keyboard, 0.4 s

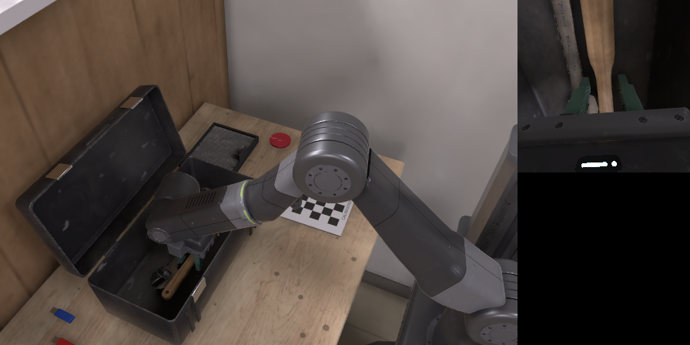R -161 930 620, 1 100 0, 90 -1 -43, 37. Camera 1866, 0 72 69, 100 1 0

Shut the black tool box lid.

> r40
